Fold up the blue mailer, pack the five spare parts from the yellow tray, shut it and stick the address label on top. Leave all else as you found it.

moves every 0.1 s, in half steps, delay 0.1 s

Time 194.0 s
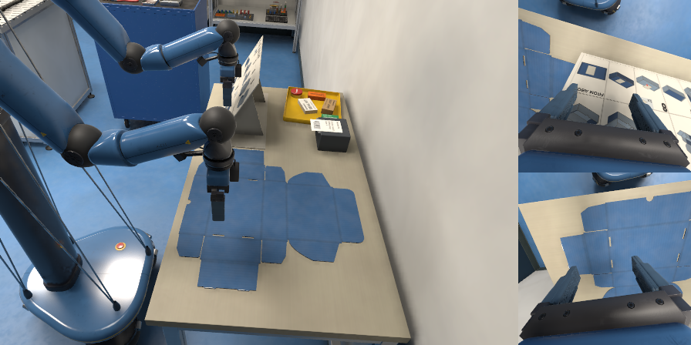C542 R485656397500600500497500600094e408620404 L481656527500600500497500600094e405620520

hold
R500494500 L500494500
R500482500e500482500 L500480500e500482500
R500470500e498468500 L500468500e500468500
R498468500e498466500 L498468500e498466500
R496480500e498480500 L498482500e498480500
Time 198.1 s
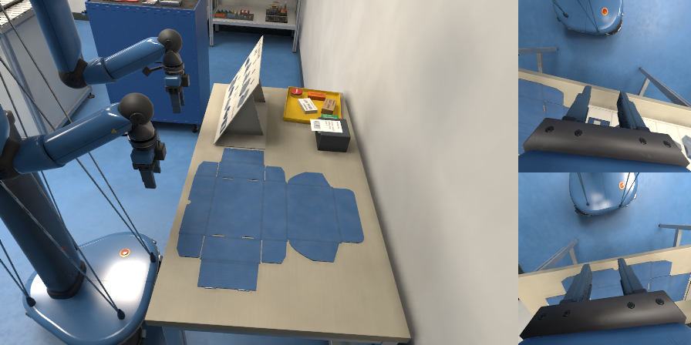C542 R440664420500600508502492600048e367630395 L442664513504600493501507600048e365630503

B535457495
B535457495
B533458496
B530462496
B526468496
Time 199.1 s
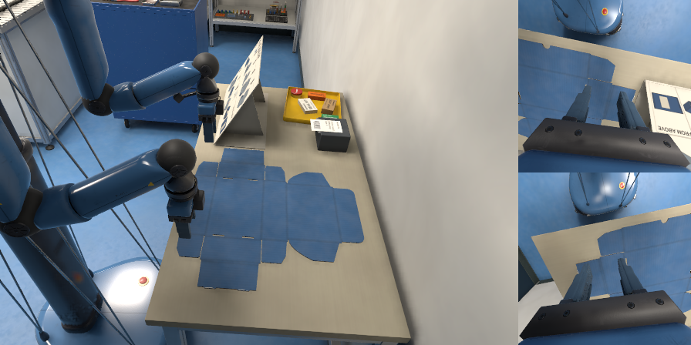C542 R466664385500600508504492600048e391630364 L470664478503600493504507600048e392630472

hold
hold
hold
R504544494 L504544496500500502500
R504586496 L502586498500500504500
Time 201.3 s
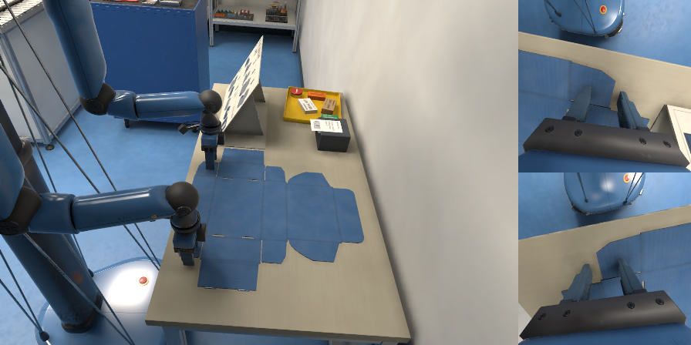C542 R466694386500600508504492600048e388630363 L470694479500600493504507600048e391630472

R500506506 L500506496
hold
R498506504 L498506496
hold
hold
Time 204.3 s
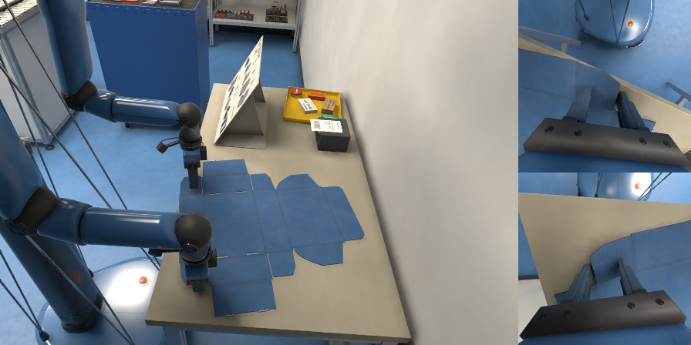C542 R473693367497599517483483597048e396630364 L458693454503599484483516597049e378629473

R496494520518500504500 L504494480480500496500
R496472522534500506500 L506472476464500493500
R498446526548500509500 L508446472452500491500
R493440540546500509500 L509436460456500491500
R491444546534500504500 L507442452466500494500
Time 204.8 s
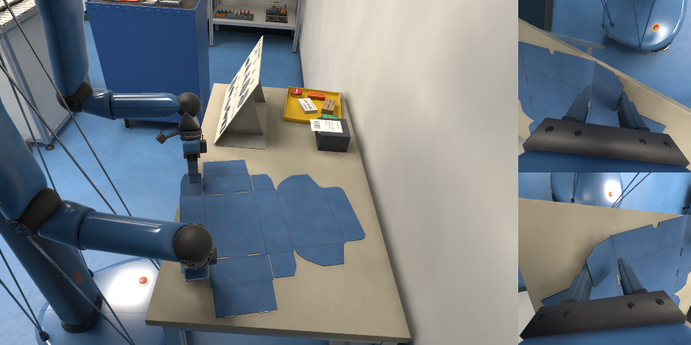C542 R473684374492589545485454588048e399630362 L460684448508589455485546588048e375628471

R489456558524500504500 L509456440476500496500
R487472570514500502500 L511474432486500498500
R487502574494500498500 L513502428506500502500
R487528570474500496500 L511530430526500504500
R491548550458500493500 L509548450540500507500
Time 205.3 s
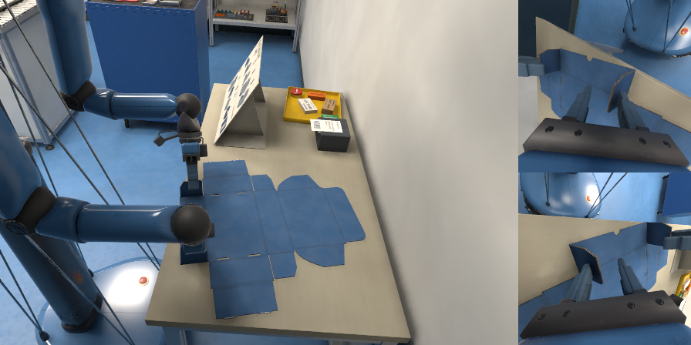C542 R469680392492588546485453587048e394630364 L463681430508589454485547587048e380629474

R496558528452500493500 L506556472548500509500
R500552512456500493500 L504552488546500509500
R500542504464500493500 L502542494536500507500
R500524500480500496500 L500524498520500502500
R500504498494500498500 L498504504
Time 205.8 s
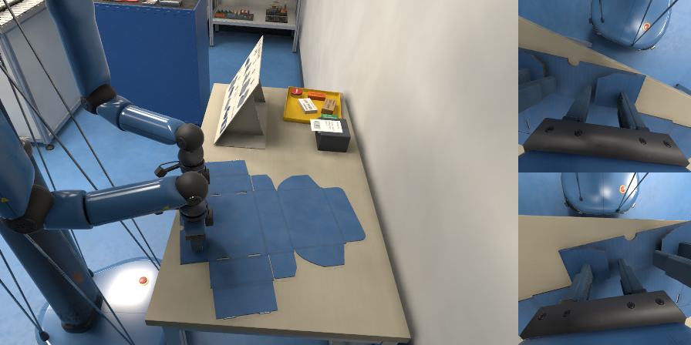C542 R469692396498599512483488598047e394630365 L464692426503599488483512598048e393630471

R502484486498500500500 L496482516502500500500
R504464468498500500500 L496462532502500502500
R509466454496500498500 L493466544504500502500
R509480448494500498500 L491480550506500500500
R504490466 L492492534
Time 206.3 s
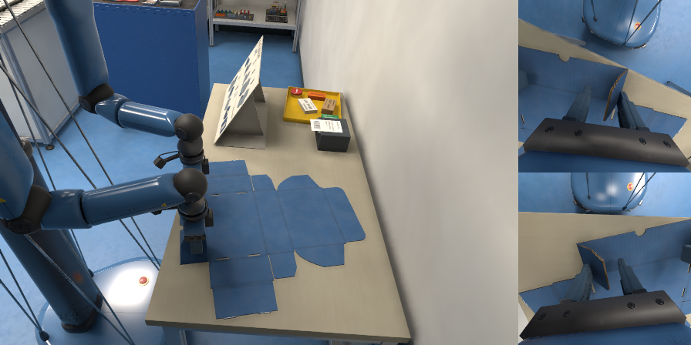C542 R470686387499600509483491598048e393630364 L462686435502600492482508598048e389630473

hold
hold
hold
hold
hold
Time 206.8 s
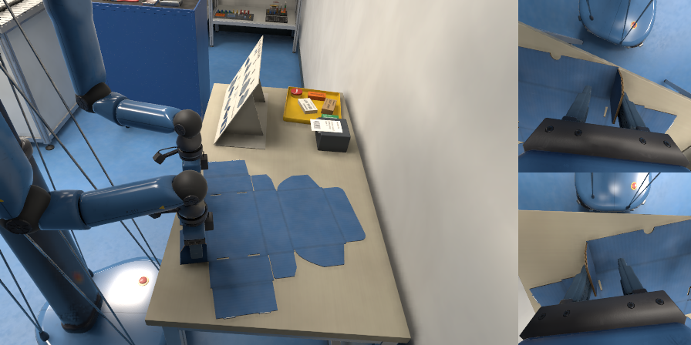C542 R470685385499600508483492598048e393630364 L462686436502600492482508598048e388630474

R544500491 L538498525
R590502481 L577500549
R612502478 L599502557
R616504478 L603506557
R614506472 L599506563
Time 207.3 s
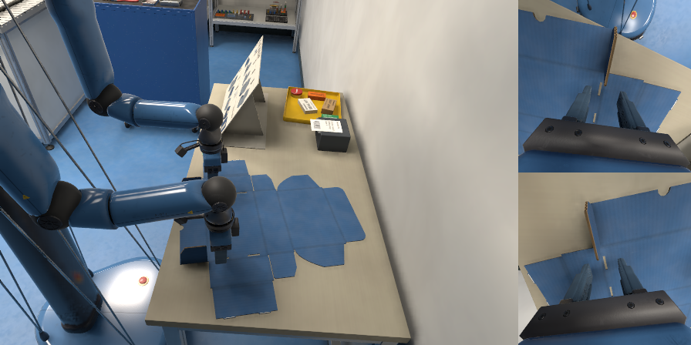C542 R493686381499600508483492598048e414627367 L481686448502600492483508598048e402629470

R608506466 L593504569
R604508465 L589506569
R602512471 L587512563
R586522485 L577522543
R566528499 L562528523
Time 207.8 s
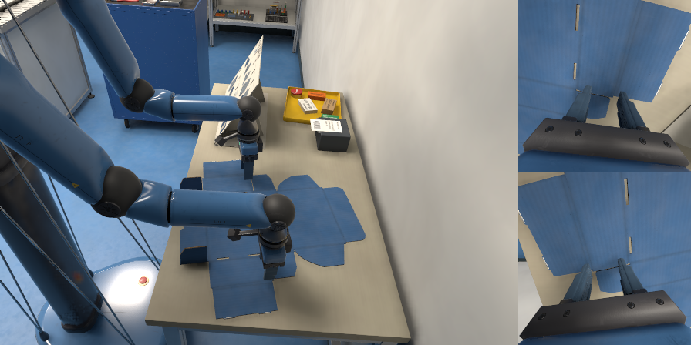C542 R521690374498600508483492598048e444613366 L505690464502600492482508598048e425624471

R534518502 L534518508
R510504502 L510504502
hold
hold
R496498500500500500500
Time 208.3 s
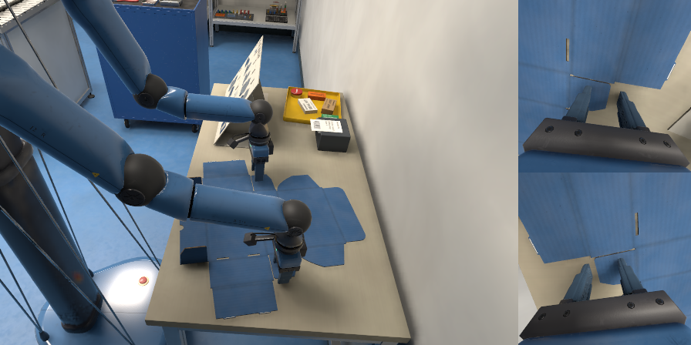C542 R525692374499600508483492598048e450609366 L509692466502600492483508598048e429622471

hold
R502502500 L502504500
L502504500
hold
hold
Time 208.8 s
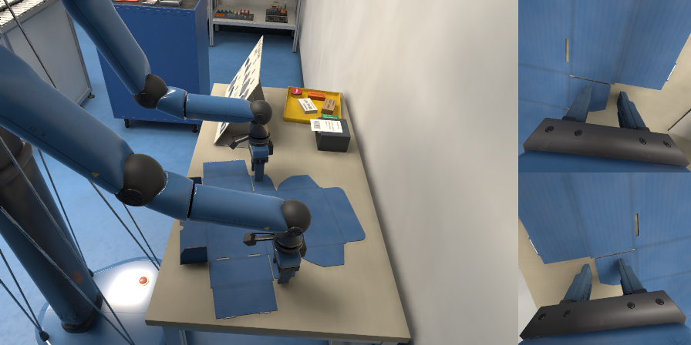C542 R526693374499600508483492598048e450609366 L510693466502600492483508598048e429622471

hold
R502506500 L502506494
R506514500500498500500 L504512486
R504512508 L506510482
R500504514 L504504480
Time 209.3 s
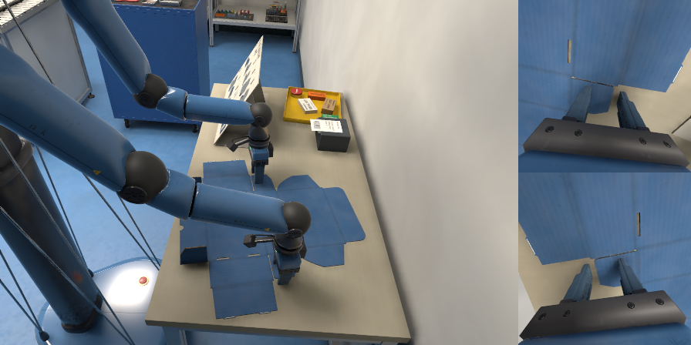C542 R526694374499600508483492598048e452607367 L510694464502600493482507598049e431621470

R498504518 L504504478
R498502518 L504502480
R498498512498500500500 L504498486500500500500
R498490510498500500500 L504490488502500500500
R498476512 L502476488
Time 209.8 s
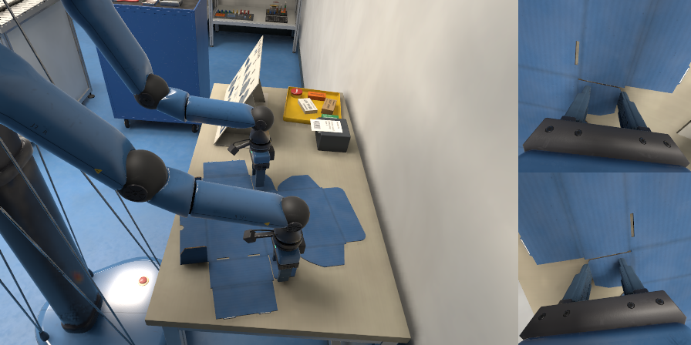C542 R526693376499600505483495598050e451608368 L511694461501600496482504598050e431621469

R496466516506500500500 L502462484494500500500
R492458524510500502500 L502456478490500498500
R492464524512498502500 L504462478486500498500
R498512502514498504500 L500510500484500498500
R504562474516500504500 L496558528484500498500
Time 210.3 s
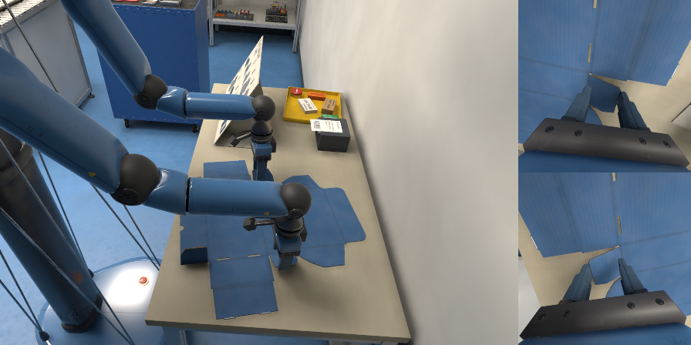C542 R525686378499599510482490598049e449609367 L511687460503599490482511598049e430621470

R504556480514500504500 L498554522488500498500
R502520496510500502500 L502520504490500498500
R498498512512500500500 L500498488488500498500
R496492520518500502500 L502492480482500498500
R496472522532500506500 L504472478468500496500
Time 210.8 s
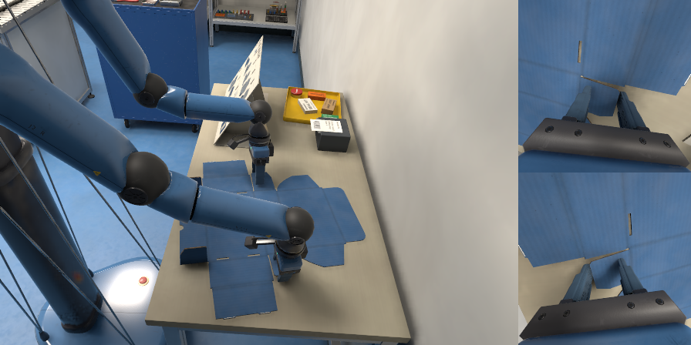C542 R525692377496597522483477596049e454606364 L511693461504597478483523596049e430622472

R496448524546500509500 L506448476454500491500
R493440538546500509500 L507438464456500491500
R491442546534500506500 L507442456466500494500
R489454556524500504500 L509454442476500496500
R485470568516500502500 L511470432484500498500
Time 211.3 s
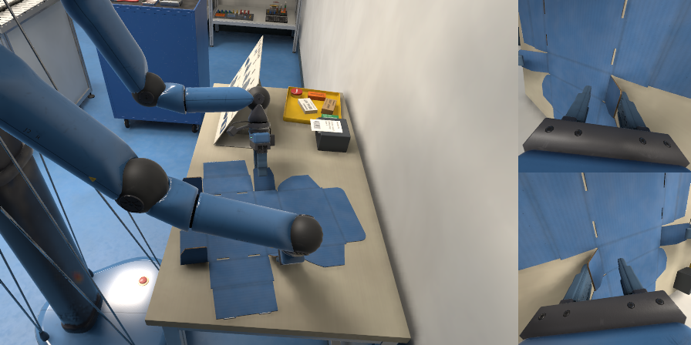C542 R524678387491584553485446583048e453607360 L513679450510584447485554583048e427623475

R485498574496500498500 L513498426504500500500
R487526572476500496500 L513526428526500504500
R491548554460500493500 L509546448540500507500
R496558530452500491500 L506558472548500509500
R498554514454500493500 L502554486546500509500
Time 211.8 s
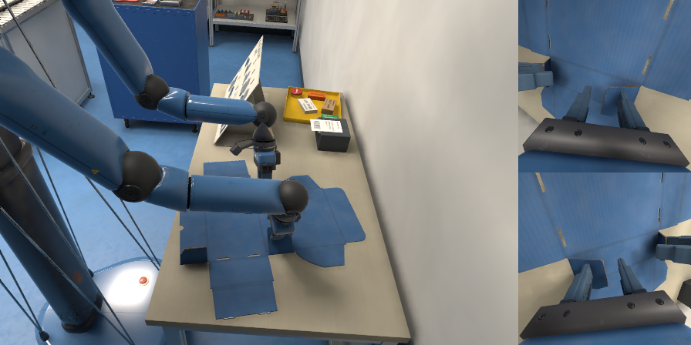C542 R521686403495595530483469594048e447610373 L515686435505595470483530594048e434619465

R500542506462500493500 L502542494538500507500
R500524502478500496500 L500526498522500502500
R500508498492500498500 L500506502508500500500
R500484486 L496484514504500500500
R504462470496500500500 L494462530
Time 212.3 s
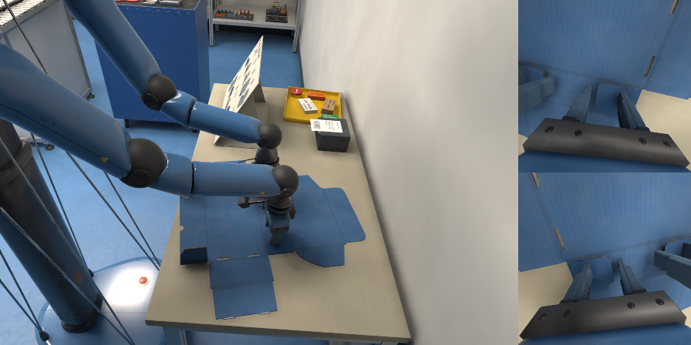C542 R521691403498599512483488598048e448609377 L515691435502599489482511598048e438617460

R509464456494500498500 L491464544504500500500
R505478446494500498500 L485478552506500502500
R471490444 L455490543
R439496443 L424498533
R429502431 L409502541
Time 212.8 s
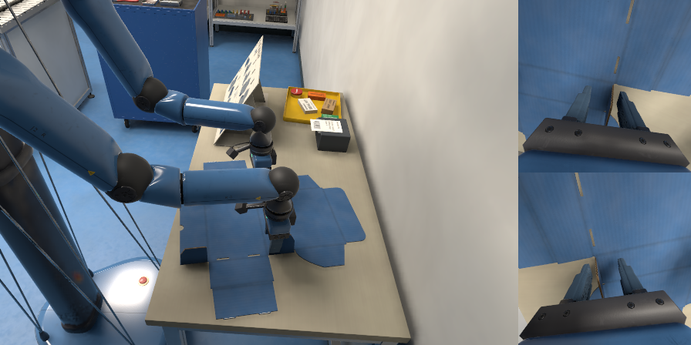C542 R516685389499600508483492598048e437617371 L506686446501600492482508598048e426623465

R441502417 L415502559
R461504403 L431504577
R479508396 L445506591
R489510394 L453510597
R491512396 L457512593
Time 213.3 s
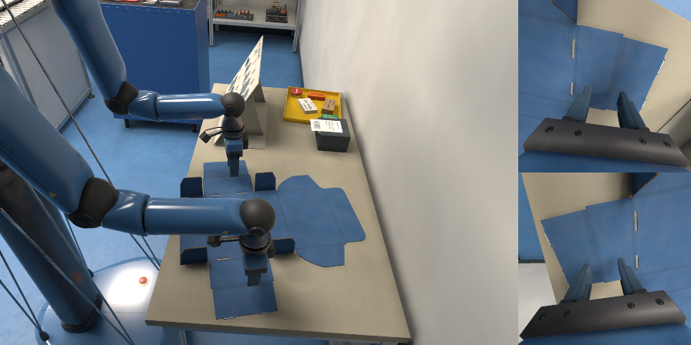C542 R506687362499600509483491598048e427623362 L487687468502600492482508598048e406629472

R493522420 L467522574
R495532448 L477534548
R498524474 L488526524
R500508492 L496510508
L500502502
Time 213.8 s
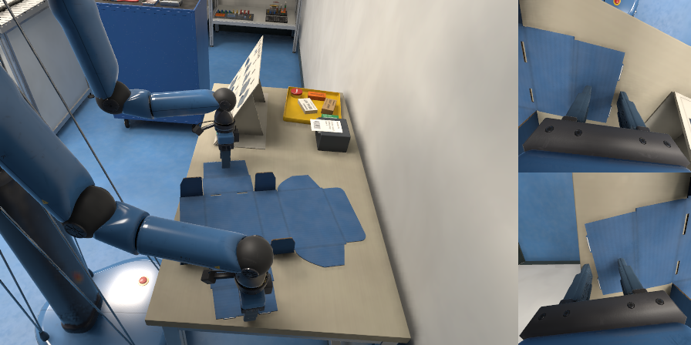C542 R505692349499600508483491598048e428622358 L482692480502600492482508598048e402629473

hold
hold
hold
L498498500
L498498500
hold
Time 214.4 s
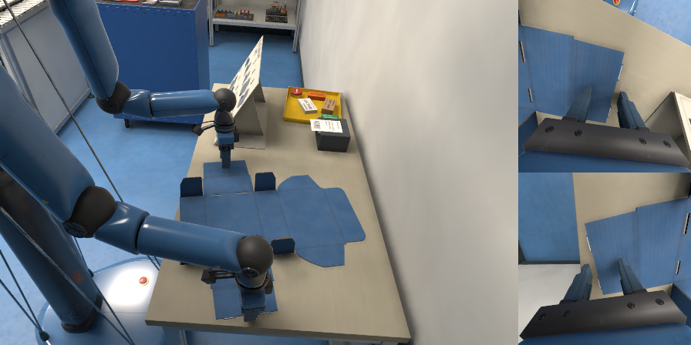C542 R505692349499600508483492598048e428622358 L482692480501600492482508598048e402629473

hold
R500510500 L502508496
R498516502 L504516492
R498512508 L504512488
R498504514 L502504486
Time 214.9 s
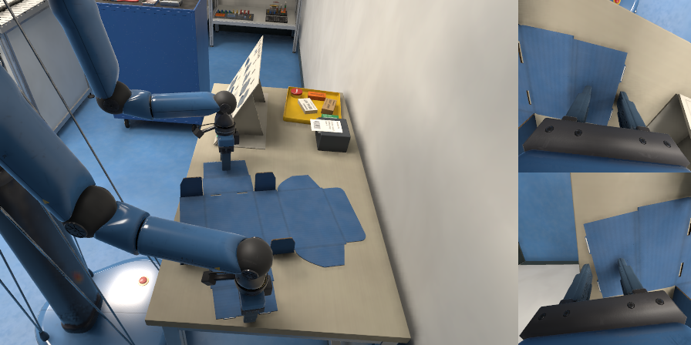C542 R505694349499600508483492598048e428622358 L482694478501600493482507598048e402629473

R496504520 L502504482
R496502520 L504502482
R498498516500500500500 L504498484500500500500
R498490516498500500500 L504488484502500500500
R496474518502500502500 L502472482498500498500
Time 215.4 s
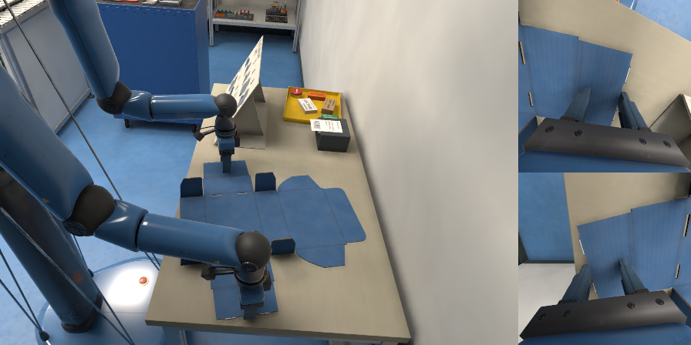C542 R505693351500600504483496598051e426623359 L483693477501600497482503598051e403629472

R494460524508498502500 L504456478490500498500
R492450534514498502507 L506448468486500498507
R491456538518500504500 L507452462482500498500
R494490516518500504500 L502486484484502498500
R500528488 L498524514488500498500
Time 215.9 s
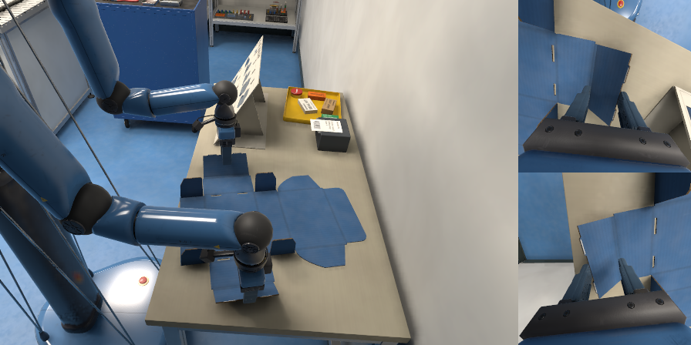C542 R504682355499599510483490598049e426623359 L483682473502599490483510598050e403629473

R502558474510500504500 L496554528490500498500
R504566474508500502500 L496564528492500500500
R502542486506500500510 L498542514494500500500
R500512500506500500500 L500512500494500498500
R498500512510500500491 L500498488490500498500
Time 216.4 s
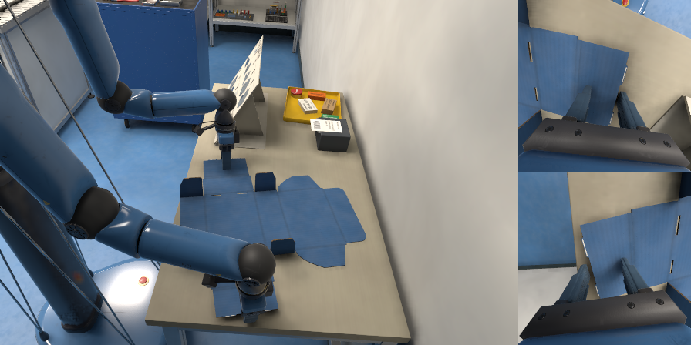C542 R505693350497599517483483597059e430621356 L483693478503598483483518597048e402629473

R496494522516500502500 L502492478486500498500
R496474526516500504500 L506470472484500496500
R496450534516500502500 L508448466484500496500
R489434548516500500500 L507434454486500496500
R487428556514500498500 L507428446490498494500
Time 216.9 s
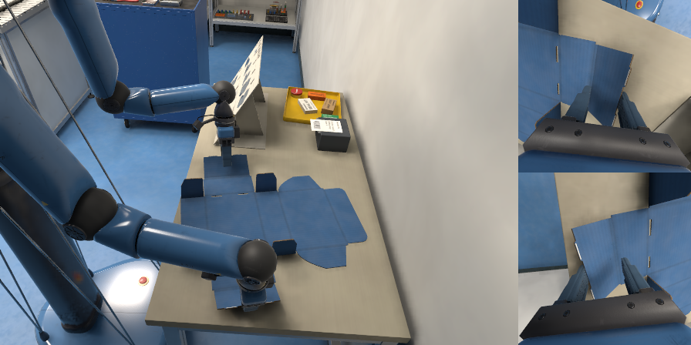C542 R504683357496596529483471594059e428622356 L484683470506596471483529594049e401629473

R487424564508502492500 L511424436496496490500
R485428578502504490500 L513428422502496488500
R483440592496504490500 L515440410508498492500
R483456602492502490500 L515458400512498494500
R483478602490500494500 L519478398510498498500
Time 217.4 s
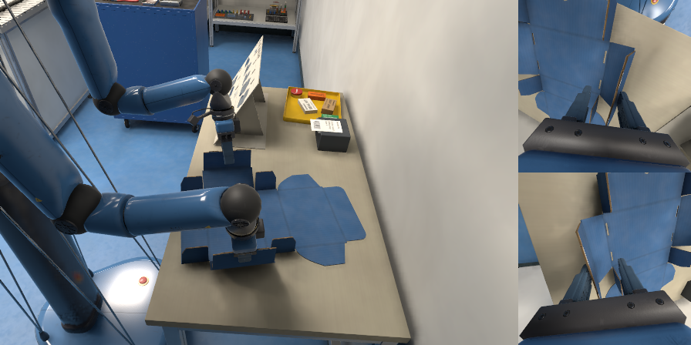C542 R500666379505596528483474595048e418626364 L487666449515596477483526595048e402629471

R485496596492500498500 L517496404508500500500
R487508584496500500500 L517508418
R489514564498500500500 L513516436502500500500
R493510536498500500500 L507512464
R498504512 L502504488500500500500
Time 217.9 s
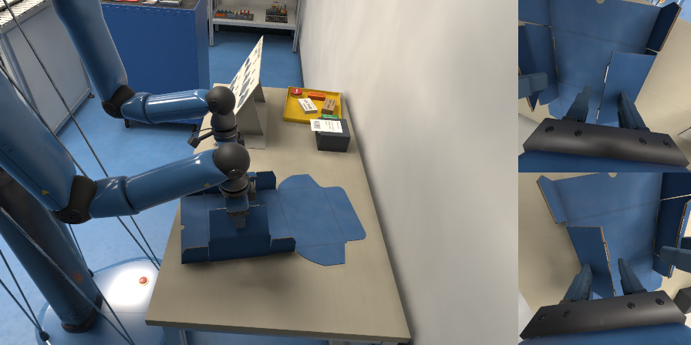C542 R496667398506597522483480596048e416626369 L491667429514597482483520596048e409628466

hold
hold
hold
hold
R507500462502500500508 L493500538498500500540
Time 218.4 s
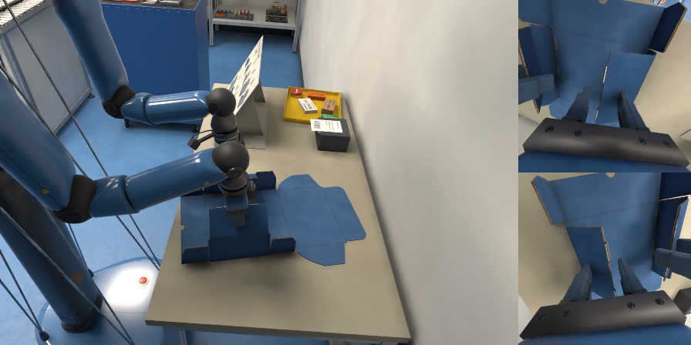C542 R496667398506597522483479596048e416626369 L491667429514597482482520596048e409628466

R513500424504500500500 L487502576496500500540
R517506406508500500500 L483508596494500498540
R517512400508500502500 L483514602492500498539
R517520398508500502500 L483520604490500498500
R507522402508500502500 L493522598492500498500
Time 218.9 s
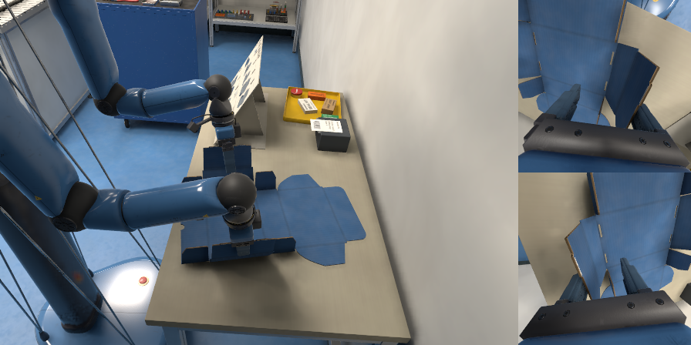C542 R501669374505596529483473595056e419626362 L487670455515596475483527595088e399630471

R453514431500500504500 L545510567
R396504465490498506500 L598498533504504500500
R370500488486490504500 L610490514508518500500
R370498506484478502500 L592490503510534498500
R391496537480458496500 L560494493510550494500
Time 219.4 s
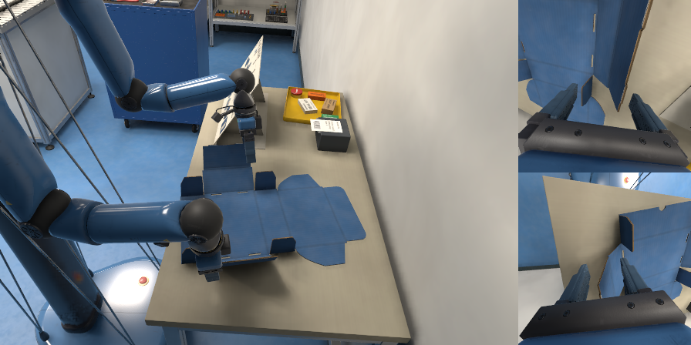C542 R476671364501598522476479595056e398630363 L507670464512596476496525597094e421625473

R415496563478440492500 L532496482510564492500
R427496573478432490500 L516498478510568492500
R431496575478430488500 L510498478508568494500
R435500577482430488500 L508500478508570494500
R439504585486430488500 L508500478508570494500
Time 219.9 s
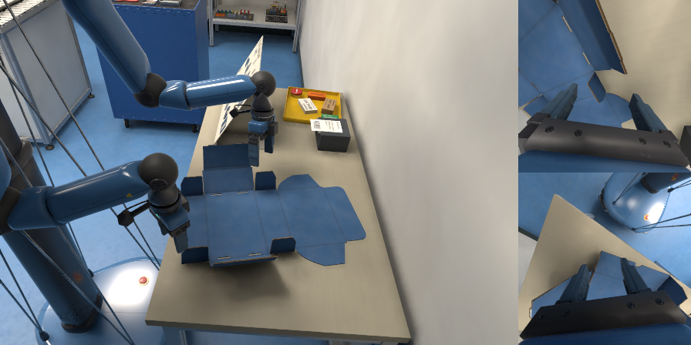C542 R455670383504600502423501564056e378629360 L513670459503598479557516581094e431621472

R443514597494428490500 L508500476508570494500
R444524609504428494500 L508502478510568494500
R450534619512430498500 L508508478510568494500
R456540625518434502500 L508516480508566494500
R466542622518446504500 L506536482504548496500
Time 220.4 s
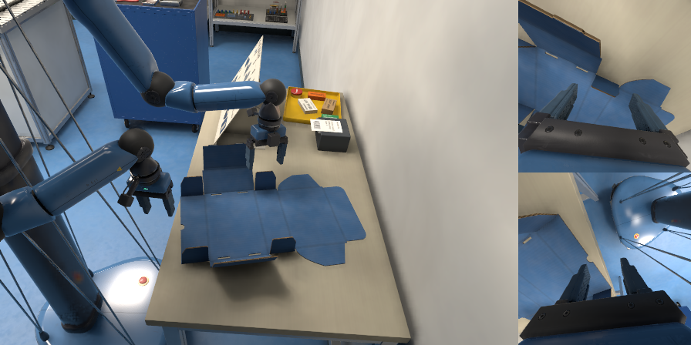C542 R441678413506599510400506503056e380628353 L515672453497599487595507530094e437618467

R474540614516458502500 L504558486502528496500
R487534598510476502500 L502564490502512498500
R497526578506492502500 L498558492
R499514546504498500500 L498536496
hold
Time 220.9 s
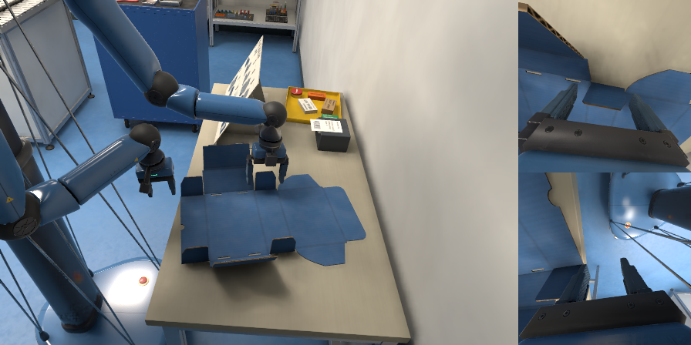C542 R438686436502598518402505483056e389630361 L515687450496599489598506517094e439617466

hold
hold
R510500508 L502498502500500500482
R520502516 L504500508
R520500514 L502500508
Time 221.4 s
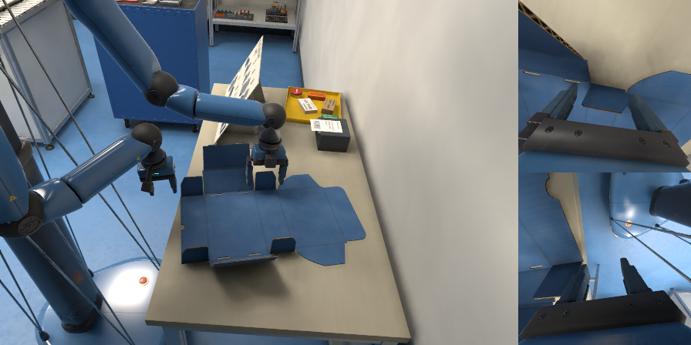C542 R440687437502598519402505483056e391630363 L516686450497599489598505517094e439617466

R514498506 L496500502
R512496502500502498500 L492496498
R512492502500502496500 L488488496
R520482504502502490500 L478480496
R530476504502502484500 L470472496
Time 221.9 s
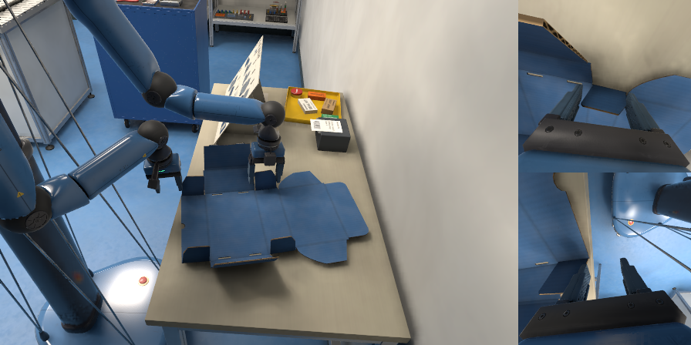C542 R444684439505598519402508484055e392630364 L514684451498599489598504517077e436618466

R540474507502504480500 L462470493
R550474509504504478500 L454472491
R558482507504504476500 L444478487
R562490505504504476500 L438484487
R562500503502504478500 L440496487
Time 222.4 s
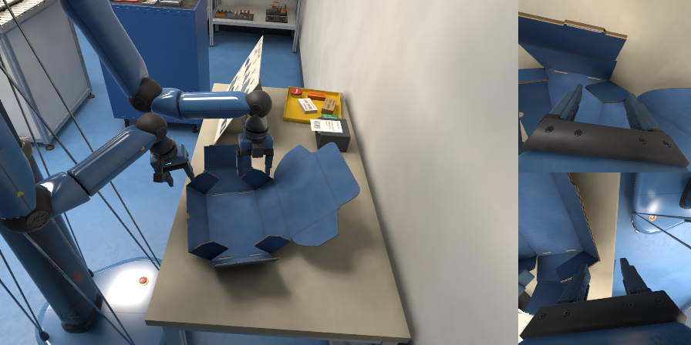C542 R456678441525594522405528488056e392630365 L503675448499599489598503518077e425624467

R560508503502504480500 L444506487500502504500
R552514503502504484500 L452514489500500500500
R540518503502504488500 L462520491500498494500
R526518502500504492500 L474520494500500496500
R514518500 L484518498500500500500
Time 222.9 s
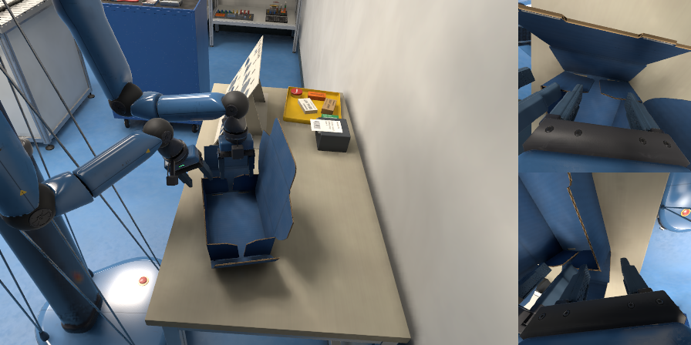C542 R467679442540589523410543492056e394630366 L493676446505599490598496518074e412627468

R508516498500500500500
R506514498
hold
hold
R496478490498500504494 L484514498500502506488
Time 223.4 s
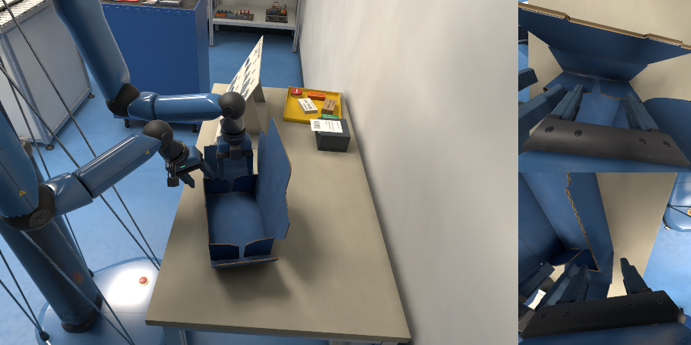C542 R468679442541588524411544492056e394630366 L493677446507599490598495518074e411628468

R492448478 L484516498
R517442448500502500500
R545456415500502498500
R559464399502506496500 L494514500
R561466399504512496500
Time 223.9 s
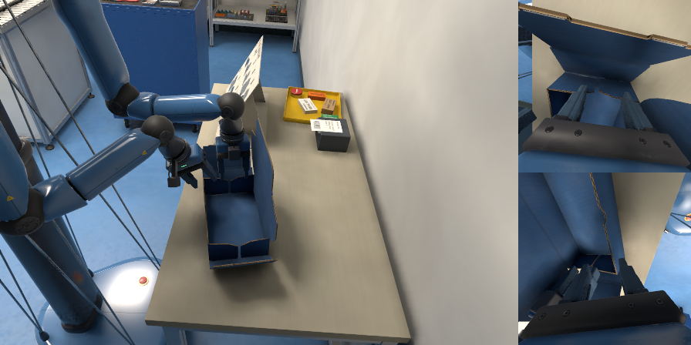C542 R475667425542588524411544494050e389630362 L491677446505599490598497517063e411628468

R557470397512526498500
R555472399520542502500
R549476405524552504500
R543480415526558504500
R539484421528562504500
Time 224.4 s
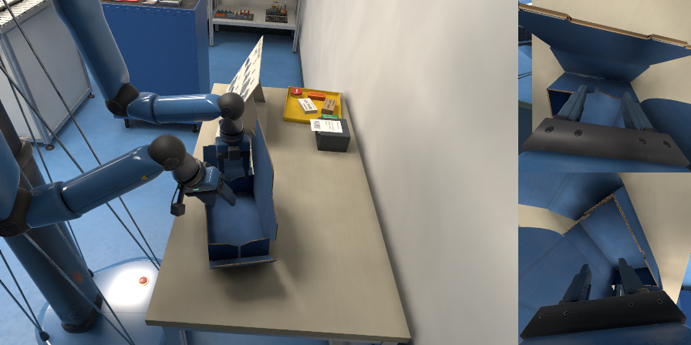C542 R489660399549584523416539537050e387630362 L491677446505599490598497517062e411628468

R537484423528562506500
R537484423528560506500
R537486425528560506500
R537486423528560506500
R537486421528558504500
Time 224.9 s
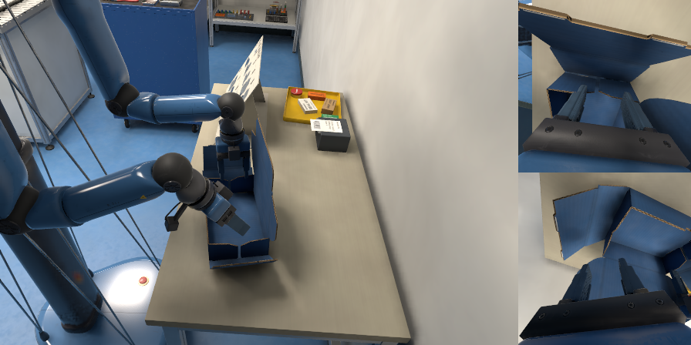C542 R499655377555582516450517585050e391630364 L491677446505599490598497517062e411628468

R541490413528554504500
R547498403526548506500
R553512399520530504500
R551530405514512502500
R535564438514504504500
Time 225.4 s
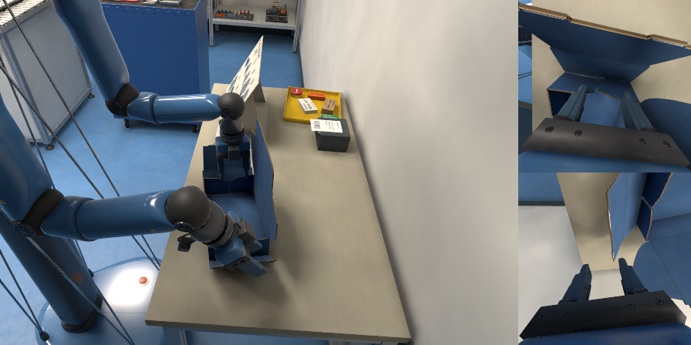C542 R512657351556582515483494598050e404629361 L491677446505599490598497517062e411628468

R516588482520500504500
R500562530524500502500
R489522564526500504500
R485492586532498506500
R483482594540498507500
